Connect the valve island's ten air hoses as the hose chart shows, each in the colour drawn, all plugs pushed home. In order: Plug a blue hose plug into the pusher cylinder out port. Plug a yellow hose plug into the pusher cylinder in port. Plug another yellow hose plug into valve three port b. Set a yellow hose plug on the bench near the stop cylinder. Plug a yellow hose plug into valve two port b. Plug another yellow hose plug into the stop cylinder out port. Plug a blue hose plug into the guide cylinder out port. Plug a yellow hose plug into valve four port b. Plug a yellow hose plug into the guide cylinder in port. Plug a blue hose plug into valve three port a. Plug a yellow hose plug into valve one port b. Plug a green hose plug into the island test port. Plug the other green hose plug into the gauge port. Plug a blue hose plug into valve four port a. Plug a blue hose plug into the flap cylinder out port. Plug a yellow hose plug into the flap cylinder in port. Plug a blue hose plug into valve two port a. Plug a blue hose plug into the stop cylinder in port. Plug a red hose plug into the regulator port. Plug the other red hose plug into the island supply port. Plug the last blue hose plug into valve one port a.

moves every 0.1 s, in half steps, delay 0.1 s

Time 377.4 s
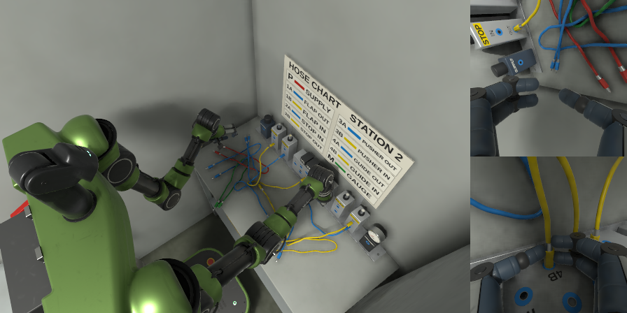C558 R550812389483590540445458572005t500489628i512511630m488511631e492741316 L462784453554577535421560490023t500521630i512480630m488480631e398767374

Rt500506496i500496497m500495497
Rt500497500i500503500m500503499
Rt500494501i500506500m500505500
Rt500494501i500506500m500505500
Rt500495501
Rt500498500i500501500
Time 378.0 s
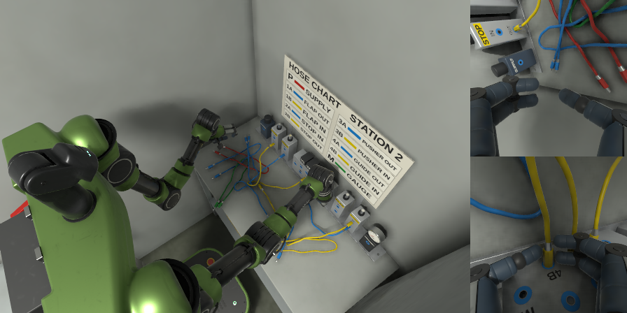C558 R550812389483590540445458572015t500483629i512515630m488515630e492741316 L462784453554577535421560490023t500521630i512480630m488480631e397767374

Rt500500501
Rt500501500
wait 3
R500494496
R499488492
R499480488502500498500
